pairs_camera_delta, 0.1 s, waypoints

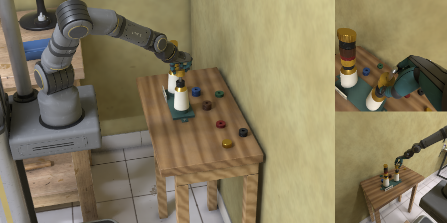R 45 -141 1927, -7 58 81, 96 -19 21, 17, tips 13 18 104, 13 58 105, 5 37 53. Base. Camera 1129, -5 -83 -55

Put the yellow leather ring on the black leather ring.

position x=+1 y=+15 z=+10 rotation rx=+0.1 ry=+0.5 rz=+0.5 grip=-15 thumb thumb_x=+1 thumb_y=+15 thumb_z=-3 index index_x=+2 index_y=-14 index_z=-3 middle middle_x=+0 middle_y=+0 middle_z=+0 | base forward=+0 left=+0 turn_left=+0.0
